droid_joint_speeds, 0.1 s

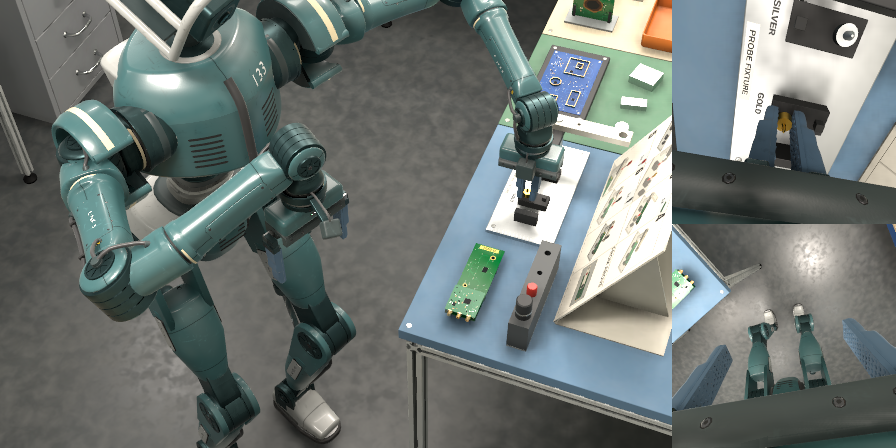R joints 101 27 -71 100 -75 112 -102, 408 -85 1192, 0 0 -100, 0 -100 0, 110. L joints 75 81 -96 100 -96 70 -45, 382 453 888, -1 0 -100, 91 41 -1, 14. Torso joints 449. Base. Camera 1255 -684 2427, -52 40 -75, 66 74 -6

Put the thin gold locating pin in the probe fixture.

[0.00, 0.00, 0.00, 0.00, 0.00, 0.00, 0.00, 0.00, -0.01, 0.04, 0.00, 0.05, -0.04, -0.06, 0.01, 0.74, 0.001, 0.000, 0.000, 0.00]
